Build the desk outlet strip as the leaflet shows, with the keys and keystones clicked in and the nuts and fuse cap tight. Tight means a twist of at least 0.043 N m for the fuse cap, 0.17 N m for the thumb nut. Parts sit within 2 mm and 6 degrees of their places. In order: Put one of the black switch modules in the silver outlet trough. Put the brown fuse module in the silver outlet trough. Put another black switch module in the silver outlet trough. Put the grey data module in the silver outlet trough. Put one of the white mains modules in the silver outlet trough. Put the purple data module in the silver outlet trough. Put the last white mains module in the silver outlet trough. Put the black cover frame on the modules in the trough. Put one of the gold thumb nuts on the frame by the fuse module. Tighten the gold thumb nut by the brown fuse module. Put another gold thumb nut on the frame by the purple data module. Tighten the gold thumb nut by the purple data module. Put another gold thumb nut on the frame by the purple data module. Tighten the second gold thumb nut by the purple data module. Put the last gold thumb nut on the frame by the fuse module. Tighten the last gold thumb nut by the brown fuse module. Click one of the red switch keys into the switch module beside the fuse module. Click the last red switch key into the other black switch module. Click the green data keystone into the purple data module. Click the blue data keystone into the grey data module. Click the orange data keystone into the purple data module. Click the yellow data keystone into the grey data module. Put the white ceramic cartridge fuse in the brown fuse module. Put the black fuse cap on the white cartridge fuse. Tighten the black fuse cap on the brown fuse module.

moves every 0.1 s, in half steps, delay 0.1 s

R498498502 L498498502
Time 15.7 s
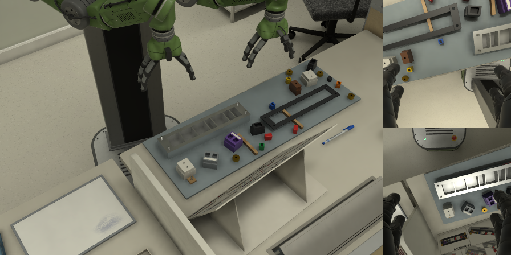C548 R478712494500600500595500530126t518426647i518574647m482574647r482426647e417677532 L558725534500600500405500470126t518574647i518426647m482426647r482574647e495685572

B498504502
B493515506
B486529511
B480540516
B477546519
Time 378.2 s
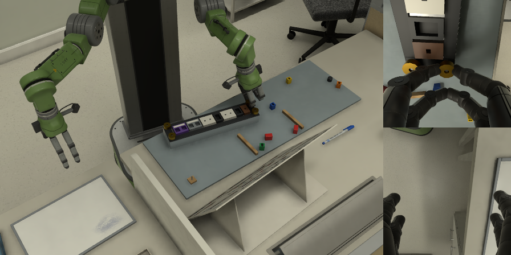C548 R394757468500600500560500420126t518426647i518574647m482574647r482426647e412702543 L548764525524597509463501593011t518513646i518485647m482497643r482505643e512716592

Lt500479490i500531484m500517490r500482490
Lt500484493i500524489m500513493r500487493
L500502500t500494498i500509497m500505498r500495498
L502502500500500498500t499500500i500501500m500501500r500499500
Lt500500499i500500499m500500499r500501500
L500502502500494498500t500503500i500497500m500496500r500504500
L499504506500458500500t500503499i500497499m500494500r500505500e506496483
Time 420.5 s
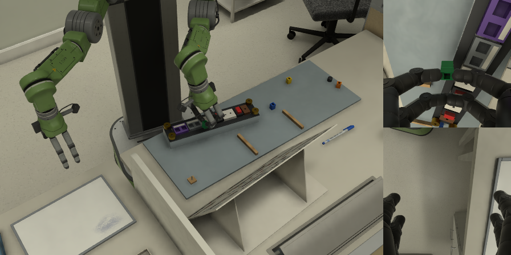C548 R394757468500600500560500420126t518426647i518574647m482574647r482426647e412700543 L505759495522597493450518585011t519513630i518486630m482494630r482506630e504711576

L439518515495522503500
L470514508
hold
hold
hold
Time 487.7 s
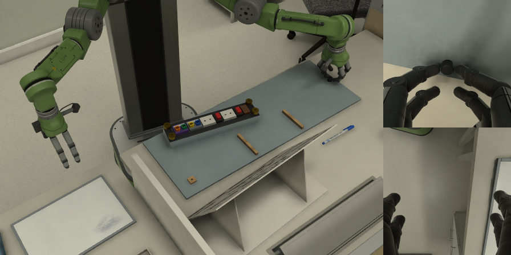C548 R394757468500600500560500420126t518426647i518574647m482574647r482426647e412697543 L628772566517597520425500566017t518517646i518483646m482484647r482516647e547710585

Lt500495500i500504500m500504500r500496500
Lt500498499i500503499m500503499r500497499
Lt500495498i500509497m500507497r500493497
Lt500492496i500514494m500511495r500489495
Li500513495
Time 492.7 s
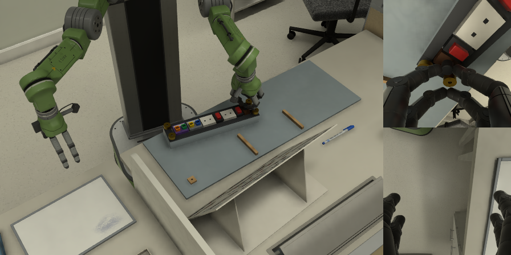C548 R394757468500600500559500420126t518426647i518574647m482574647r482426647e412697543 L543760519515596524417499556012t518514646i518486646m482494644r482506643e515701579

L506502499498544502500i500515494m500507497r500493497
L509502496495590503500
L508502494495618503500t500490496
L506502491498624502500t500492497i500511496m500505498r500495498
L503502488498622500500t500497499i500504499m500502499r500498499
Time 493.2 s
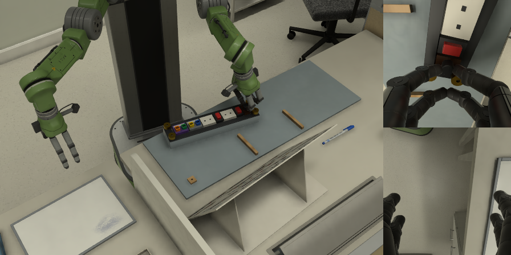C548 R394757468500600500560500420126t518426647i518574647m482574647r482426647e412697543 L545761517523597509465500594012t518514646i518486646m482494644r482506643e513709587

L502502490500604498500t500501500i500499500m500499500r500501500
Re500498500 L500502500500524498500t500502500i500499500m500499500r500501500e498516508
L500502510500438500500t500502500i500499500m500498500r500502500
L499500514500388500500m500499500r500501500
L497498514500376500500t500498500m500494503r500505503
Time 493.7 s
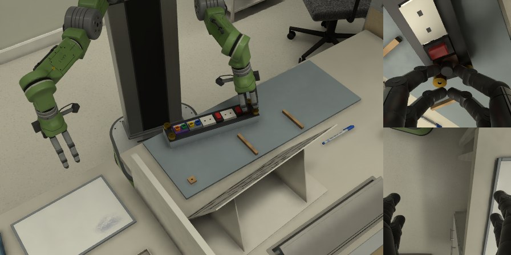C548 R394757468500600500559500420126t518426647i518574647m482574647r482426647e412696543 L545761516525597503486500599017t518517646i518484646m482493644r482508644e512710587

L493498513500376500500i500504499m500498502r500502502
L493498513500392500500t500494498i500509497m500505499r500496499
L499498506500472500500t500491496i500515495m500512495r500488495
L505498497500560500500t500490496i500514495m500512495
L506498491500612500500t500489496i500514495m500509496r500491496
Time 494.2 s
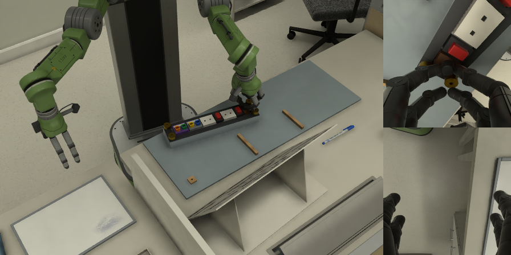C548 R394758468500600500560500420126t518426647i518574647m482574647r482426647e412696543 L544761518518597519428500569013t518515646i518486646m482494644r482507644e514705583

L507498489498624500500t500492497i500510496m500507497r500493497
L503498488498624500500t500498499i500504499m500502499r500498499
L502498490498608500500t500501500i500499500m500499500r500501500
L500498500500528500500t500502500m500498500r500502500
L500500510500440500500t500502500i500499500e503490476
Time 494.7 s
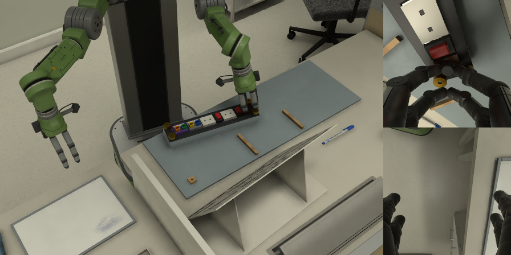C548 R394757468500600500559500420126t518426647i518574647m482574647r482426647e412696543 L545761515525597496512501599015t518515646i518485647m482494644r482507644e512712591

L497500514502388500500i500500499e510480455
Re500510500 L497500514502376500500t500498501i500501500m500495503r500504503e511468451
L495498513502376500500t500498500i500504499m500498502r500503502
L493498513500392500500t500495498i500509497m500503499r500497499
L499498506500472500500t500492496i500514495m500512495r500489495
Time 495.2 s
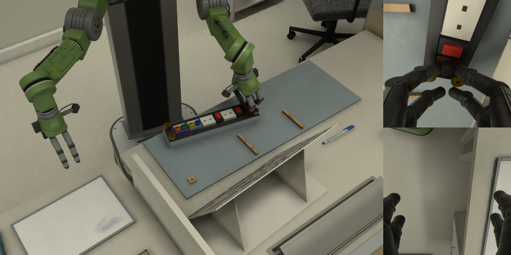C548 R394757468500600500560500420126t518426647i518574647m482574647r482426647e412698543 L544761518519597517436500577016t518516647i518484646m482490646r482511646e514706583

L505498497498562500500t500490496i500515494m500513494r500487494
L506498491498614500500r500490496
L504498491498624500500t500493497i500510496m500507497r500493497
L503498488500624500500t500498499i500503499m500502499r500498499
L500498490500608500500t500501500i500499500m500499500r500501500
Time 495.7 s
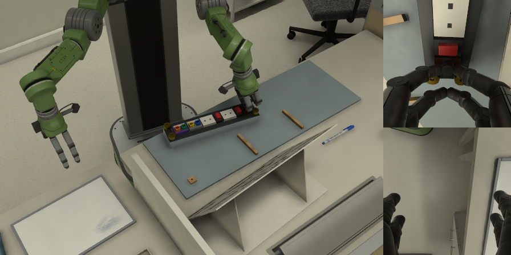C548 R394757468500600500560500420126t518426647i518574647m482574647r482426647e412698543 L545761517524597506473500596013t518515646i518486646m482495644r482507644e513710587

L500498500500528500500t500502500m500498500r500502500
L500500510500440500500i500499500e505492479
L499500514500388500500
L497500514500376498500t500499500m500494502r500504502
L493498513502376500500t500497500
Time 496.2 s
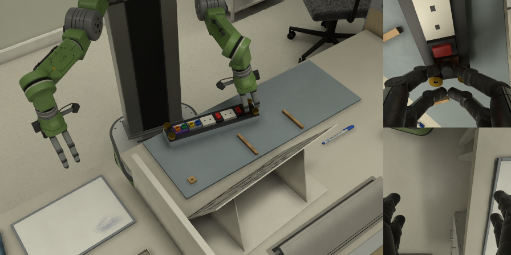C548 R394757468500600500559500420126t518426647i518574647m482574647r482426647e412697543 L545761517524597506475500597017t518517646i518483646m482493644r482509644e513710587

L493498513500392500500t500497501
L499498506500472500500t500499500i500504499m500503500r500499500
L505498497498560500500t500496498i500510497m500510497r500492497
L506498491498612500500t500492496i500515494m500515494r500487494
L506500491500624500500t500493497i500510496m500509496r500491496
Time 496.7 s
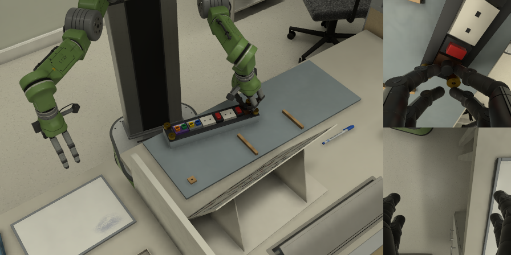C548 R394757468500600500560500420126t518426647i518574647m482574647r482426647e412697543 L545761518521597514443500582014t518515646i518485646m482493645r482508645e513707585

Re500498498 L503500488500626500500t500498499i500502499m500499500r500501500e490546543
L500498490500608500500t500501501i500498500m500494502r500505502
L500498500500528500500t500502501i500497500m500494502r500506502
L500498508500438500500t500502500m500494501
L499500512500388500500t500501500
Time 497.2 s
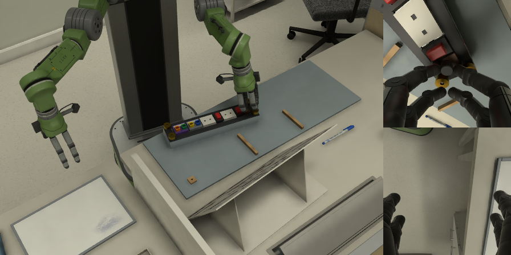C548 R394757468500600500559500420126t518426647i518574647m482574647r482426647e412697543 L545761516525597498506500600018t518516647i518483646m482490646r482511645e512712589

L497500514500376500500t500497500i500502500m500498501r500501501
L493498515500376500500t500496500i500504500
L493498513500392500500t500500501
L499498506500472500500t500499500i500501500m500501500r500499500
L505498497500562500500t500495498i500506498m500507498r500493498
